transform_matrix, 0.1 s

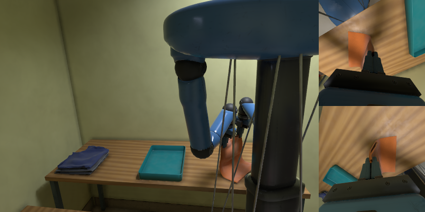R 455 -231 200, 13 10 -99, -84 -52 -16, 7. L 349 -66 206, 15 7 -99, 84 52 16, 5. Base. Camera -632 461 746, 95 -16 -25, -18 -98 -7
right matrix: 0.532 -0.838 0.126 0.455 -0.847 -0.523 0.097 -0.231 -0.015 -0.158 -0.987 0.200; gripper: 0.007
left matrix: -0.529 0.835 0.150 0.349 0.848 0.525 0.071 -0.066 -0.019 0.165 -0.986 0.206; gripper: 0.005
base: 0.000 0.000 0.000

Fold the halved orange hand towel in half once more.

right matrix: 0.505 -0.849 0.157 0.455 -0.863 -0.493 0.107 -0.229 -0.014 -0.190 -0.982 0.208; gripper: 0.001
left matrix: -0.510 0.842 0.178 0.354 0.860 0.503 0.082 -0.062 -0.021 0.195 -0.981 0.215; gripper: 0.000
